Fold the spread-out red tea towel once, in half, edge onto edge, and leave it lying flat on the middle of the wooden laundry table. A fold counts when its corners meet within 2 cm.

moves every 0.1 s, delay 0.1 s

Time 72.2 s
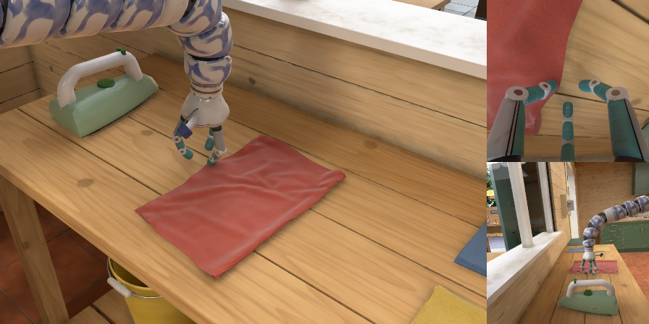C534 R476642468491599511439486578040t500472647i524514646m476514646e450543409

R496503508
R495502511
R494502511
R495502507
Rt500499501
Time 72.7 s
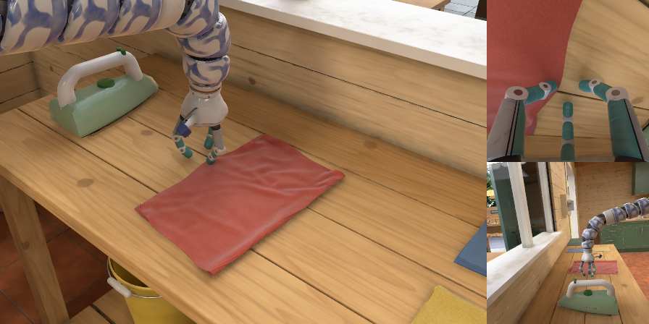C534 R475643472491599511439486578040t500473646i524514646m476514646e448546413

hold
Rt500498501
hold
R498500501501501500500
R500493503504504499500
R504485504507508498500
R513483507509511498500
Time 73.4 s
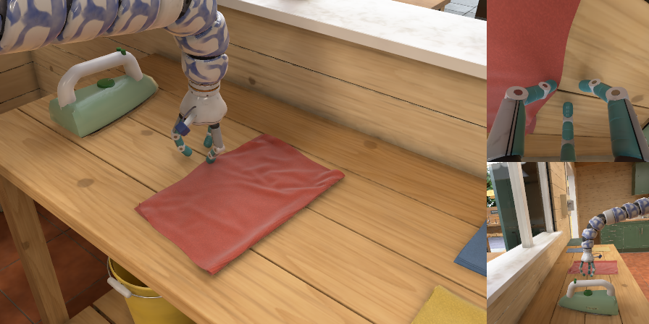C534 R475643473492599512440486579041t500471647i524514646m476514646e448545412

R522487512510512498500t500501499
R525497516509511498500
R522507514508509498500
R513513510506506499500
R507514505503503499500
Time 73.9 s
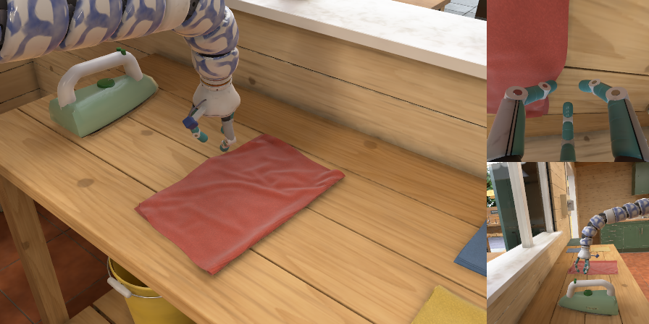C534 R484639478498597526453477585040t500472646i524514646m476514646e450547408

R500509503
R494505503
R491501504t500499501
R491501505
R493501505
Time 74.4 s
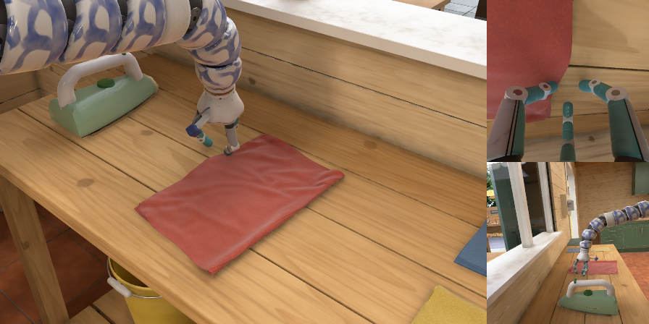C534 R485643480500596528455475586039t500474645i524514646m476514646e449550409

Rt500497501
Rt500497502
hold
Rt500497502
R499500500t500496501
R498492499496500502500
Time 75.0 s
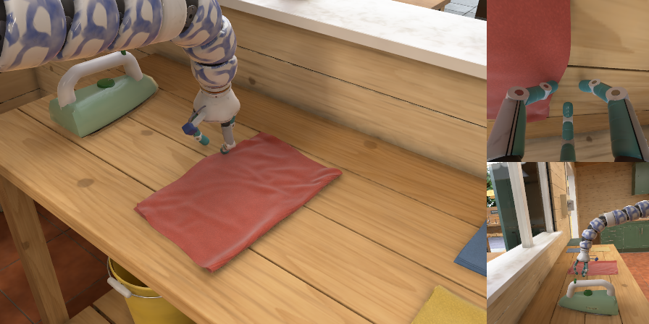C534 R483643481500596528455475586039t500474646i524514646m476514646e449550410

R497481495491499505500t500503501i496498500m504498500
R492474482487499507500t500512500i490494500m510494500
R486476465484498509500t500513499i490494500m510494500
R480484450482498509500t500504499i496498499m504498499
R479489443482498509500t500512494i486492492m514492492e511469492
